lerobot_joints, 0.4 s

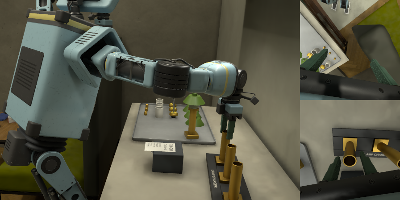R joints 52 89 -39 95 -91 85 37, 379 -578 962, -1 1 -100, -51 -86 -1, 49. L joints 4 139 37 119 138 -79 47, 353 249 1213, 0 0 -100, 0 100 0, 110. Torso joints 470. Base. Camera -516 -1195 1382, 62 73 -28, 77 -64 4
{"right_j1.pos": 51.7, "right_j2.pos": 88.7, "right_j3.pos": -39.1, "right_j4.pos": 95.5, "right_j5.pos": -90.9, "right_j6.pos": 85.0, "right_j7.pos": 36.6, "right_grip.pos": 44, "left_j1.pos": 3.7, "left_j2.pos": 138.9, "left_j3.pos": 36.8, "left_j4.pos": 118.8, "left_j5.pos": 137.9, "left_j6.pos": -78.9, "left_j7.pos": 46.5, "left_grip.pos": 100, "t1.pos": 469.9, "forward.pos": 0.0, "left.pos": 0.0, "turn_left.pos": 0.0}

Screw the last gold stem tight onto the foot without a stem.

{"right_j1.pos": 51.4, "right_j2.pos": 88.2, "right_j3.pos": -38.4, "right_j4.pos": 95.4, "right_j5.pos": -91.6, "right_j6.pos": 85.8, "right_j7.pos": 8.2, "right_grip.pos": 44, "left_j1.pos": 3.7, "left_j2.pos": 138.9, "left_j3.pos": 36.8, "left_j4.pos": 118.8, "left_j5.pos": 137.9, "left_j6.pos": -78.9, "left_j7.pos": 46.6, "left_grip.pos": 100, "t1.pos": 469.9, "forward.pos": 0.0, "left.pos": 0.2, "turn_left.pos": 0.0}
